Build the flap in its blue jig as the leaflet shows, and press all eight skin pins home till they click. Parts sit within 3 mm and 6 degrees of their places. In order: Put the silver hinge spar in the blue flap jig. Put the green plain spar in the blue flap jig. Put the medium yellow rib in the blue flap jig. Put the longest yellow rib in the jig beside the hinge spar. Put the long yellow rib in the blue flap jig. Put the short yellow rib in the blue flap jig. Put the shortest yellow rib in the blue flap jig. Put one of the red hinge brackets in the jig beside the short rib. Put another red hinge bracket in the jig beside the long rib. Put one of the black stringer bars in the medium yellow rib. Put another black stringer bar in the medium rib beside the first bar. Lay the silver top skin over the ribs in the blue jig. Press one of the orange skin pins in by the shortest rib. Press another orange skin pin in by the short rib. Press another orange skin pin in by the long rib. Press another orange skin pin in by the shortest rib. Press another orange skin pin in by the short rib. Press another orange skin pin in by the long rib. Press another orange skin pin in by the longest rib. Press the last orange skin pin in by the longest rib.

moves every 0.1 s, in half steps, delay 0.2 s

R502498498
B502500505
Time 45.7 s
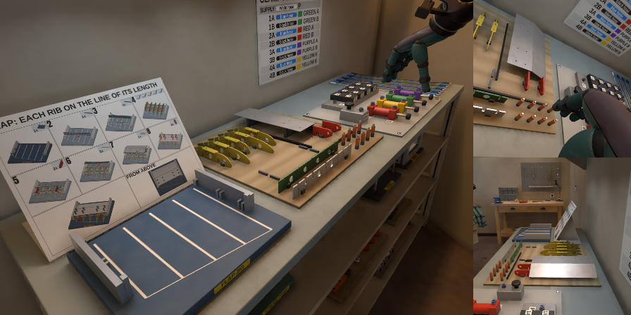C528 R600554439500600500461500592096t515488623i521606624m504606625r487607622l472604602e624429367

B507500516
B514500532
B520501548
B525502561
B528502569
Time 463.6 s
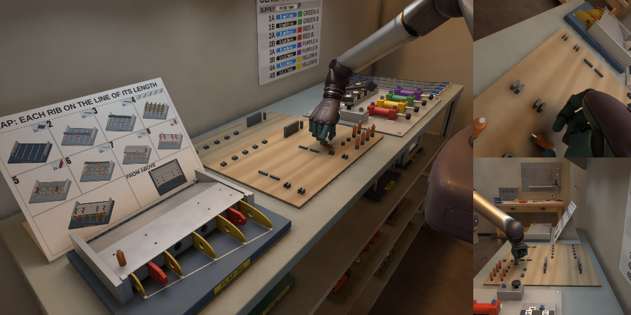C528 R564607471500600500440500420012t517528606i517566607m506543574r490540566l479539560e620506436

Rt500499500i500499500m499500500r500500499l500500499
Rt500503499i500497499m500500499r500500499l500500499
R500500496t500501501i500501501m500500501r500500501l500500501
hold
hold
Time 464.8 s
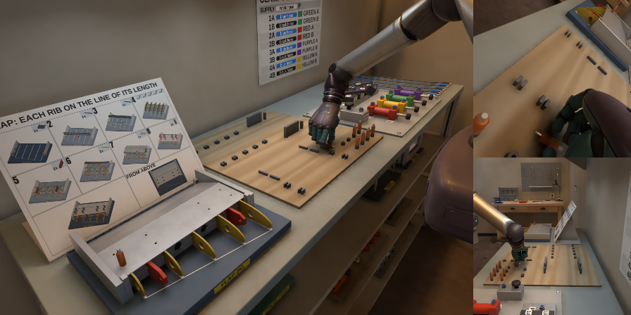C528 R564610471500600500440500420009t517530607i518564608m506543574r490540566l479539560e620508437

hold
hold
R500500498
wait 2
Rt500505500i500495500
hold
Ri500494500
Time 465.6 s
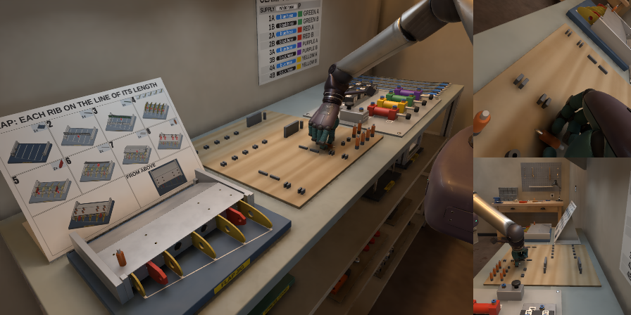C528 R564611471500600500440500420009t517530607i518564608m506543574r490540566l479539560e620508437

Ri501494500
Ri501494500
Rt500498499i500499499
R502500498t501502497i501498497m500500497r500500498l500500498
R502502498r500500497l501500497
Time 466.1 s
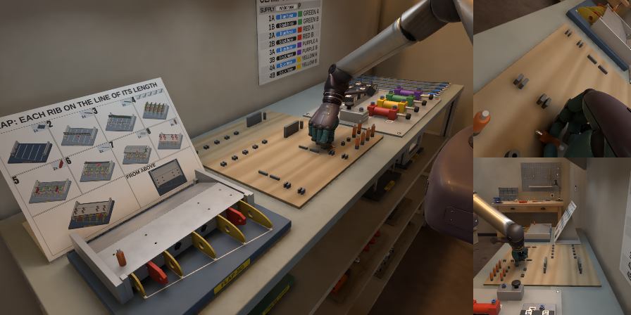C528 R564611471500600500440500420001t517534607i519557609m506543574r490540566l479539560e620508437

Rt501504499i501497499m500500497r500500497
R500502498i500497499m500500497r500500497l501501497
Rt500503499m500500497r500500497
R500502498i500496499m500500497r500500497l500500498
Rm500500497r500500497l500500498
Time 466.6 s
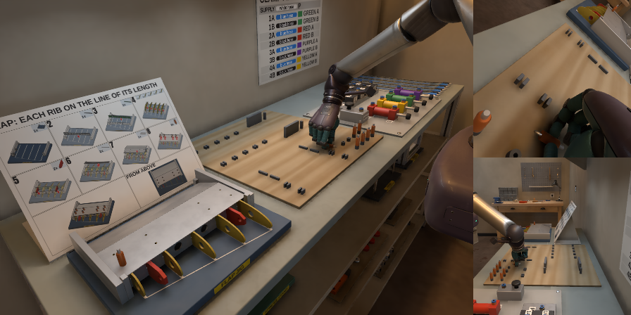C528 R564611471500600500440500420000t518535606i519556607m506543571r490540563l479539557e620509437

hold
Rm500501498r500501498
Rm500501498l500501499
hold
R500500498r499501499
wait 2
R500496498
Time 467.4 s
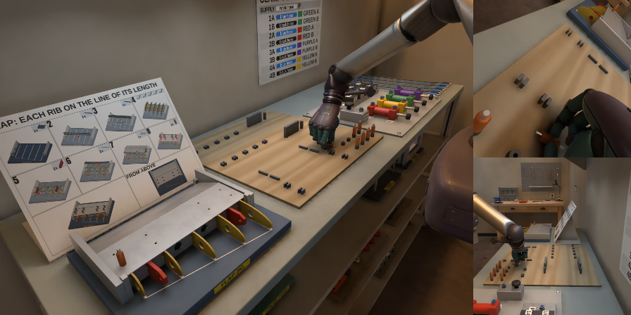C528 R564611471500600500440500420000t518535606i519556608m506544564r490542557l479541552e620509437

R500490498
R500484498
R500476496
R502472496
R502472496
R502472498
R500474498
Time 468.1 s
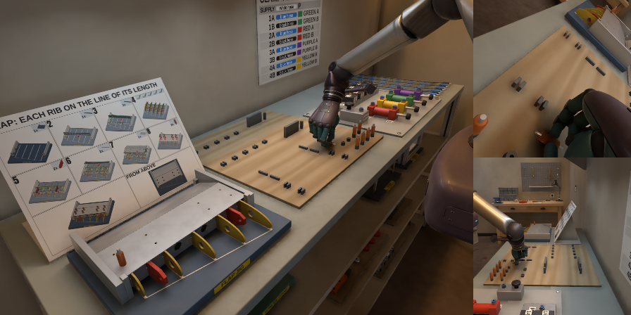C528 R564608471500600500440500420000t518535606i519556608m506544564r490542557l479541552e620507436

R500480498
hold
hold
hold
hold
